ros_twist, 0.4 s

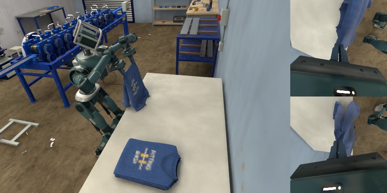R 374 -107 1120, 32 27 -91, -94 0 -33, 4. L 381 96 1118, 34 -9 -94, -94 0 -34, 4. Base. Camera 922 -1299 1817, -25 77 -58, 96 26 -7

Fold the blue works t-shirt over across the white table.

right_twist: {linear: {x: 0.000, y: 0.000, z: 0.084}, angular: {x: 0.00, y: 0.00, z: 0.00}}
right_gripper: {position: 0.000}
left_twist: {linear: {x: 0.001, y: 0.000, z: 0.083}, angular: {x: 0.00, y: 0.00, z: 0.00}}
left_gripper: {position: 0.000}
cmd_vel: {linear: {x: 0.000, y: 0.000}, angular: {z: 0.000}}
